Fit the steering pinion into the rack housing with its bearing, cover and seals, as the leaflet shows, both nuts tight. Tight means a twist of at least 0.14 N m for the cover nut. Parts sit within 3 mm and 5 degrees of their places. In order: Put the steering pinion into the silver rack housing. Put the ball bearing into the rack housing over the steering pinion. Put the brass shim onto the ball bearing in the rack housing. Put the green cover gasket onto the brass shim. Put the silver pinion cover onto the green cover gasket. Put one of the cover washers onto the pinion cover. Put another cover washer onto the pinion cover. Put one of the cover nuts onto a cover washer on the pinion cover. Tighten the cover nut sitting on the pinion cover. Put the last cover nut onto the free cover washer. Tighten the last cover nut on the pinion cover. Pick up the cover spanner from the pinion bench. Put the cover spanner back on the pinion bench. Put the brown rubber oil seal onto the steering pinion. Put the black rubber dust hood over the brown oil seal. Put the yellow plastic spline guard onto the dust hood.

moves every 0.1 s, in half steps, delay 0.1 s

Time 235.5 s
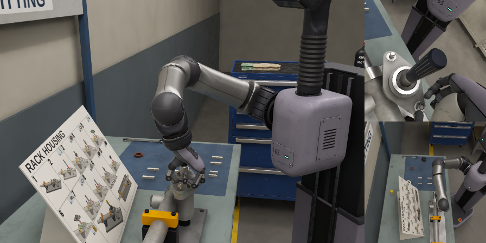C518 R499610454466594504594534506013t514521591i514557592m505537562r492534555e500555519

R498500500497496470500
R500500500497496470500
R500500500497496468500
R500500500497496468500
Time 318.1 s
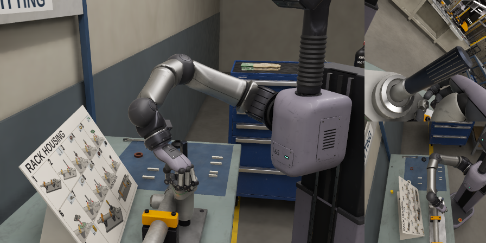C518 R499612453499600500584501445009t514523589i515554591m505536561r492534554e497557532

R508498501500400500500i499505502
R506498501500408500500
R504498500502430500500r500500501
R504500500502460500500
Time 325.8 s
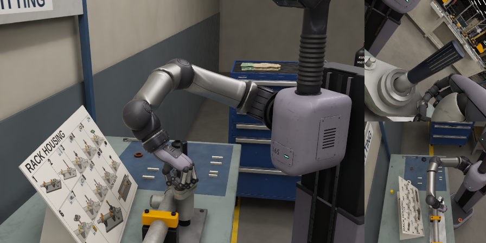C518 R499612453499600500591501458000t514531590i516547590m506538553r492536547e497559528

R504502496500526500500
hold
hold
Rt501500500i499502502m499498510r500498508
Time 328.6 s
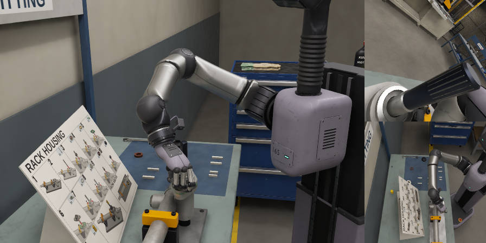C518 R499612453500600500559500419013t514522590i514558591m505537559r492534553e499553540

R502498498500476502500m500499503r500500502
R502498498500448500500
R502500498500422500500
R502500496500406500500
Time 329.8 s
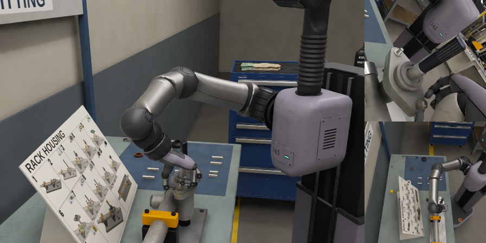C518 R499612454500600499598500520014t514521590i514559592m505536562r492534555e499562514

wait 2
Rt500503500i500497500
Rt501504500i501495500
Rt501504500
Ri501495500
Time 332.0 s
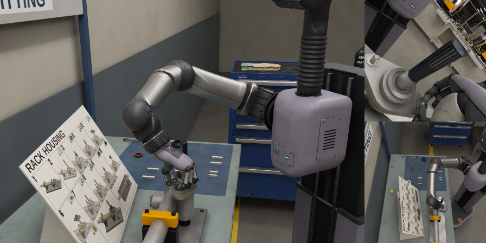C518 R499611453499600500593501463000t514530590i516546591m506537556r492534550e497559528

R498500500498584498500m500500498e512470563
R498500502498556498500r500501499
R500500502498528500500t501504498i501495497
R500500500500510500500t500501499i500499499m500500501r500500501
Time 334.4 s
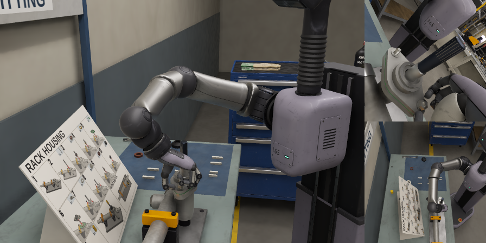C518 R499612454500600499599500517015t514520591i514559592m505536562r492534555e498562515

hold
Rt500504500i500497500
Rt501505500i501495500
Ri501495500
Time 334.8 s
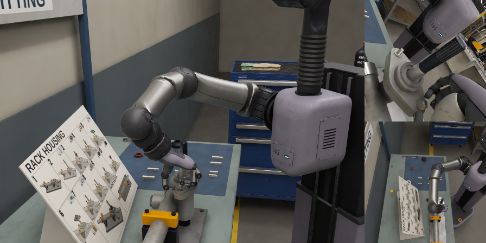C518 R499612454500600499598500520014t514521591i514558592m505536562r492534555e499562514

Ri500495500
Ri500495500
Rt500502500i501495500
Rt500502500i501495500
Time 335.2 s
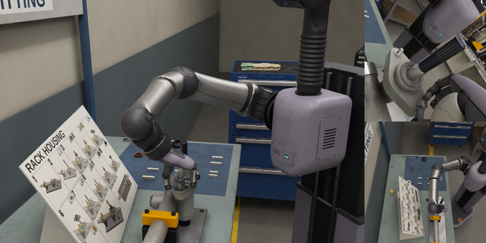C518 R499612454500600499598500520006t515525591i515552592m505536562r492534555e499562514

Rt500503500i501495500
Rt500500499i500498499
Rt500504498i500496498m500500498r500500499
Rt500507496i501493496m500500497r500500497
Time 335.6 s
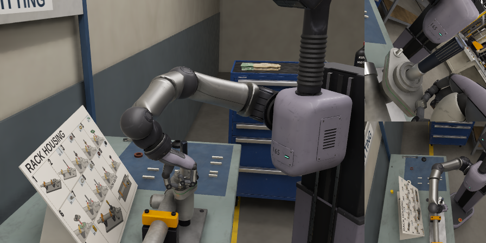C518 R499612454500600499598500520004t515526591i516548592m505537563r492534555e499562514

hold
Rt500506498m500500497
Ri501495498r500500498
Rm500500497r500500498
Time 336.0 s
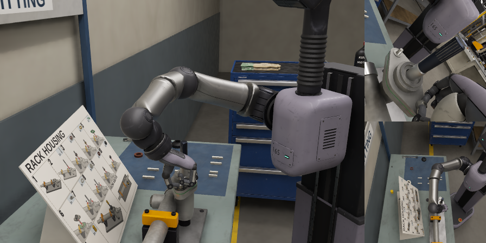C518 R499612454500600499598500520000t515530589i516545591m505537559r492534553e499562514

Ri501494498r500500498
R502500500500502500500t501505498m500500497r500500498
R500500500500524500500e492504521
R500500500500552502500i501494497m500500498r500500498
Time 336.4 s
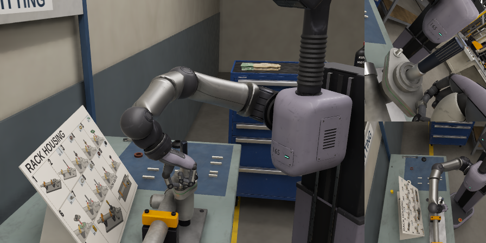C518 R499611454500600499598500518000t515529590i516545591m505537556r492534550e499562514

R498500500500578502500
R498500500500594500500t501507498m500501498r500501498
R498500500500602498500
R498500500498602500500
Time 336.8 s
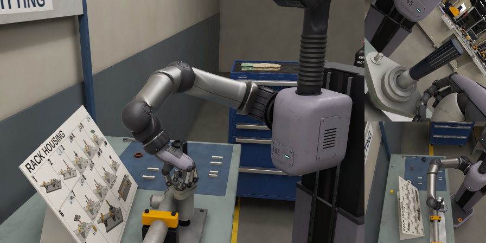C518 R499611453499600500595501470000t514530590i517545591m505537554r492535548e497560524

R498500500498596500500r500501499
R498500502498584500500
R500500502500558498500
R500500500t501505498i500494497
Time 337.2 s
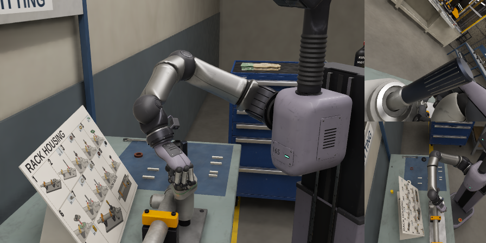C518 R499611453499600500564501423000t514530590i517546592m505538553r492536547e499554538

Rt501501499i500499499m500500501r500500501
Rt500499500i500502500r500499502
Rt500497500i500504500m500500502
Rt500495500i500506500m500499502r500499502
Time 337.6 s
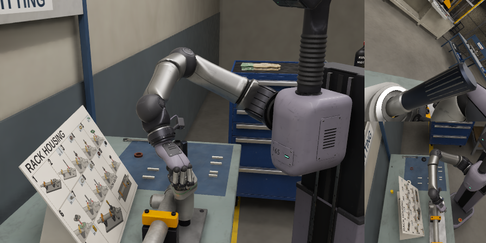C518 R498611453499600500558501419001t514529590i517548592m505538554r492535548e500552540

Rt500490500i499510500m500499504r500499504
Rt500493500i498508499m500500505r500499505
Ri498506500m500500505r500500505
Rm500500504r500500503
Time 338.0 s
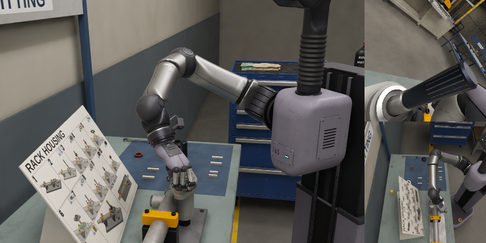C518 R498612453499600500558501419014t514520590i515557591m505537559r492534553e500552540

hold
R502500500500498500500r500500501
R502500500500476500500m500500501
R502500498500448500500e485532470
R504500496500422500500
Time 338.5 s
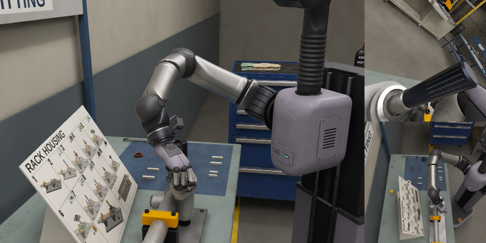C518 R498612453499600500562501421015t514520590i514559592m505537562r492534555e499553539

R504500496500406500500
R506500497500398500500
R506500499500398500500
R506500499500404500500
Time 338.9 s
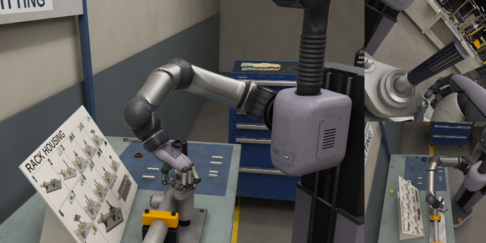C518 R498612454499600500594501465015t514520590i514559592m505537562r492534555e497559528

R504500498500416500500
R504500498500444500500
hold
R502498502
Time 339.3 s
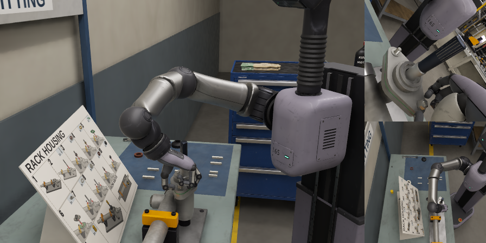C518 R499612453500600499599500517015t514520590i514559592m505537562r492534555e498562515

hold
hold
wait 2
Rt500503500i500496499
Rt501505500i501494499
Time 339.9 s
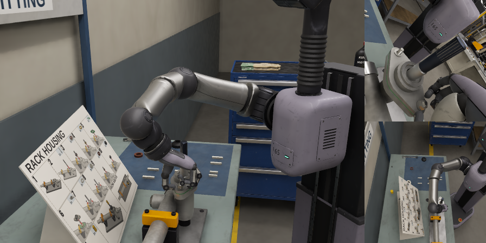C518 R499612454500600499598500520015t514520590i514560592m505537562r492534555e498562514

Ri500499499
Ri500502500
hold
Rt500501500
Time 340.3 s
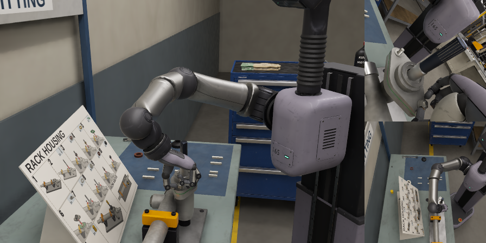C518 R498612454500600499598500520010t515525590i514558591m505537562r492534555e498562514

Rt500502500
hold
Rt500502500
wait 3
Rt500498500i500498500
Rt500501499i501496499m500500498r500500499
Rt500502500i501495500m500500501r499500500
Ri500496500m500500501
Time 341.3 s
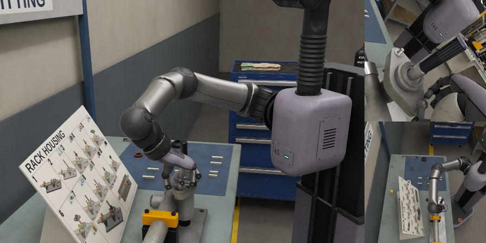C518 R499612454500600499598500520008t515526590i514557591m505537562r492534555e498562514

Rt500497501i500496501m500500501r500500501
Ri500496500
Ri500495500
Ri501495500
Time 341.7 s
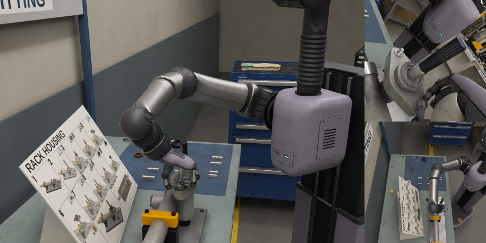C518 R499612454500600499598500520006t515525591i515552592m505537562r491534556e498562514

Ri501495500
Ri501495500
R500500500t500503499i500498499
Rt500506498i500496498m500500498r500500498
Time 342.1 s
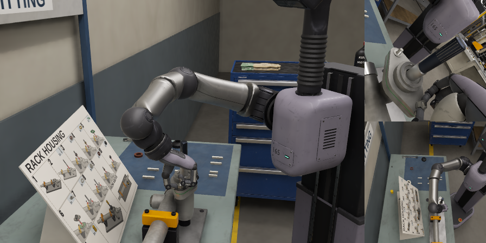C518 R499612454500600499598500520005t515524591i516547592m505537563r492534556e498562514

Rt501509497i501494496m500500497
Rr500500497
Rt500506498i501494497m500500497
Rm500500497r500500498
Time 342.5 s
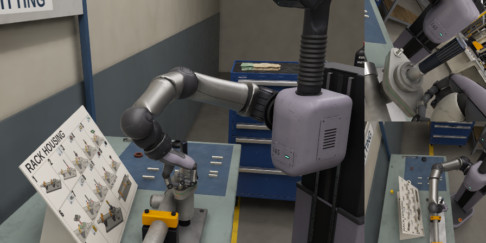C518 R499612454500600499598500520000t515529589i516545591m505537560r492534554e498562514

Rr500500498
Rt501505498m500500497r500500498
R500500498502502500500r500500498
R500500498500524500500m500500498r500500498
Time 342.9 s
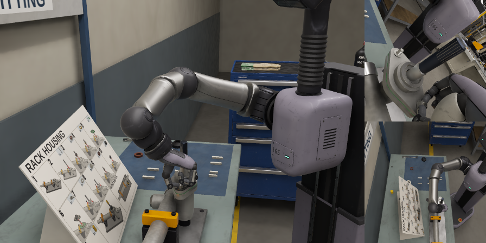C518 R499612454500600499598500520000t515529589i516545591m505537557r492534551e498562514

R498500498500552500500i501494497m500500498r500500498e490498541
R498500500500578500500m500500498r500501498
R498500500500594500500t500506498m500500498
R498500500500602500500m500500498r500501499
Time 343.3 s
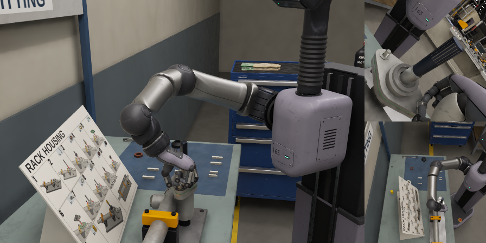C518 R499612453499600499599501486000t515529589i516545591m506538555r492535548e497561520

R498500500500604500500r500501499
R498500500500596500500
R498500502498584500500e512472563
R498500502498556500500
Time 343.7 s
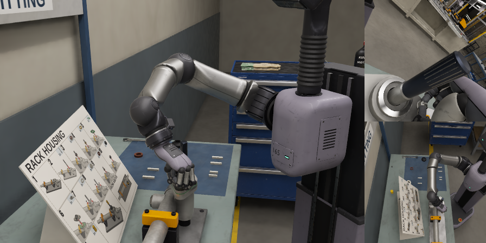C518 R499612453499600500572501431000t514529589i516545591m506538553r492536547e498556535

R498500500498528498500t502505499i501496498
Rt501502500i500500499m500499503r500499502
R500502500500502500500t500498500i499503500m500499504r500499504
Rt500496500i499505500m500499504r500499504
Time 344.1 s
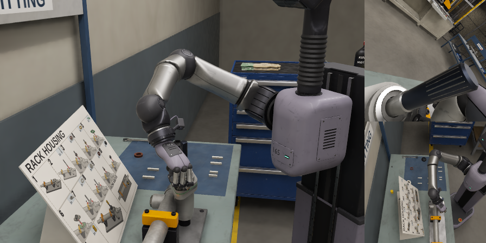C518 R499612453499600500559500419000t514530590i516546591m506537555r492535548e499554540

Rt500490500i499510500m500500504r500499504
Rt500492501i499509500m499500504r500499503
Rt500495500r500499503
Rt500499500m500500503
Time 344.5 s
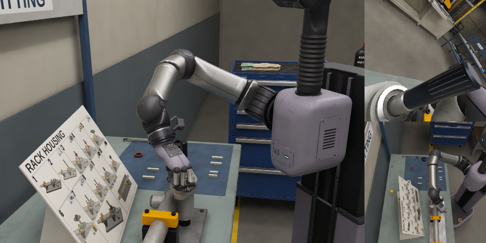C518 R498612453499600500559500419014t514520590i514557591m505537560r492534553e499553540

R502498498500498500500r500500502
R502498498500476500500i500501500m500500501
R504498498502448500500
R504498496502422500500
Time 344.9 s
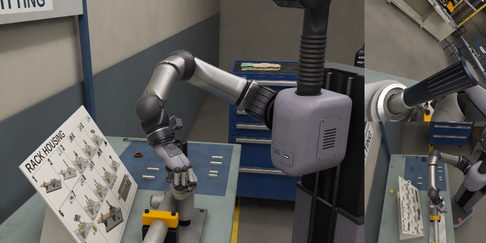C518 R499612453499600500565500424015t514520590i514559591m505537562r492534555e499554540

R504498496500406500500
R504500496500398500500
R506500499500398500500
R506500499500406500500
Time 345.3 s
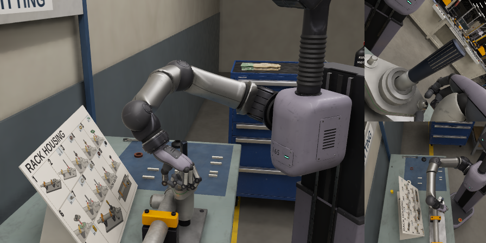C518 R499612453499600499596501473015t514520590i514559591m505537562r492534555e497560528

R506498499500416500500
R504498498500444500500
hold
hold
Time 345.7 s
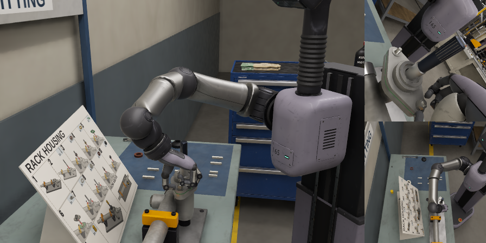C518 R499612453500600499598500519015t514520590i514559591m505537562r492534555e498562515

hold
Rt500503500i500497500
Rt500504500i500495500
hold
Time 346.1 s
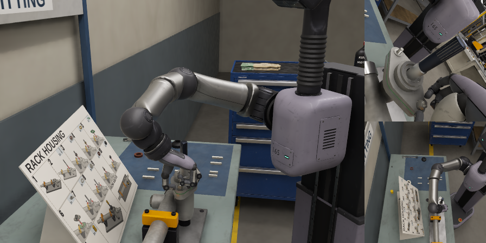C518 R499612453500600499598500520013t514521590i514557591m505537562r492534555e498562514

Rt501503500i501495500
Ri501495500
Rt500502500i500495500
Rt500502500i500495500
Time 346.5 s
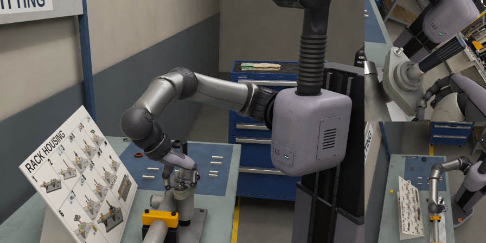C518 R499612453500600499598500520006t515525590i515551591m505537562r492534555e498562514

Rt500503500i501495500
Rt500503500i500499500
Rt500500499i500499499
Rt500503499i500496498m500500499r500500499
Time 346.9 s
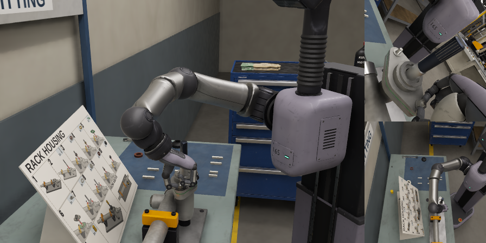C518 R499612453500600499598501520003t515526591i516549592m505537562r492534555e498562514

Rt500506498i501493497m500500497r500500497
R502500500500502500500t500505498
R500500500500524500500i501496499m500500497
R500500500500550500500t500501500i500499500m500500497r500500498e490498541
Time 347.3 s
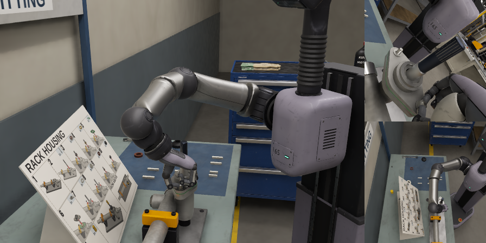C518 R499612453500600499598500518000t515529589i516545590m505537560r492534553e498562514

R498500500500578500500t500502500i500498500r500500498
R496500500500594500500t501504500i500497499m500500497r500500498
R496500500500602500500t501505499i501496499r500501498
R496500500500602500500i501495498m500500498
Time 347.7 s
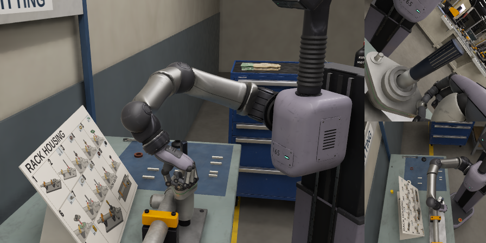C518 R499611453499600499595501470001t514528590i516545591m506538557r492534551e497561524

R498500500500596500500t501506498m500500498r500501498e509470577
R498500502500584500500i501494497m500500498
R498500502498556498500t502506498i501493497m500500498r500501498
R500500502498528498500m500500498
